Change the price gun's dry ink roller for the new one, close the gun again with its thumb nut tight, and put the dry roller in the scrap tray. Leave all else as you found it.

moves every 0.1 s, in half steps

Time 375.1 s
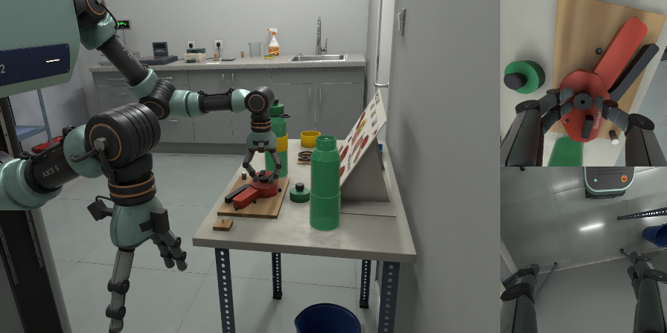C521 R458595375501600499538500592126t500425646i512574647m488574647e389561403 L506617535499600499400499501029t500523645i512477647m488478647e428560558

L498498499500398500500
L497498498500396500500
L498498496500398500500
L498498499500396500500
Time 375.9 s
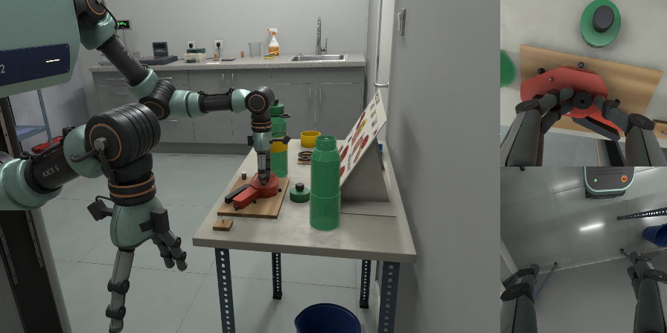C521 R458595375501600499538500592126t500425646i512574647m488574647e389561403 L507617536501600499500499400029t500523645i512477647m488478647e429560558

L500496500500398500500
L500496500500398500500
L500498500500410500500
L497498501501430498500
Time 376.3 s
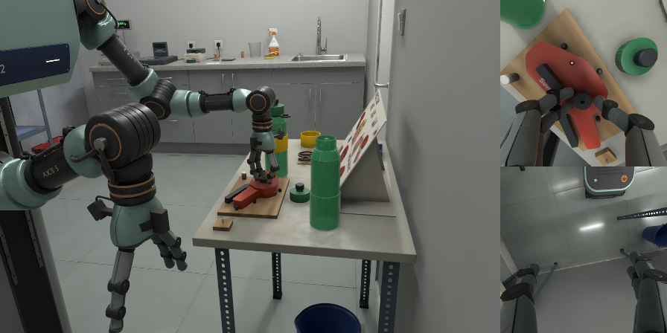C521 R458595375501600499538500592126t500425646i512574647m488574647e389561403 L507617537501600500565499424029t500523645i512477647m488478647e429559557

L497498501501456498500
L497498501500480500500
hold
hold
Lt500497500i500504500m500504500
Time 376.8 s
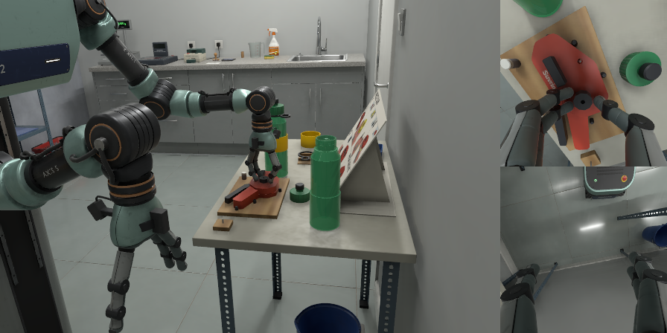C521 R458595375501600499538500592126t500425646i512574647m488574647e389561403 L506617537501600500575499434029t500523645i512477647m488478647e429560557

Lt500496500i500505500m500505500
Li500505500m500505500
Lt500496501i500505500m500505500
Lt500496501i500505500m500506500
